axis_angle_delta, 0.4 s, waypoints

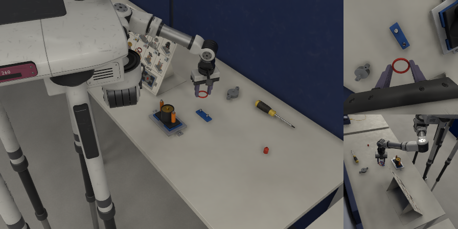R 624 217 82, 0 10 -99, -100 3 0, 46. Base. Camera 114 -844 988, 25 71 -66, 95 -33 0

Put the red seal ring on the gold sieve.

position: -0.1 0.0 0.0; rotation: -0.18 -0.97 -0.16 0.1; gripper: 3.6
base: -6.0 1.8 0.0
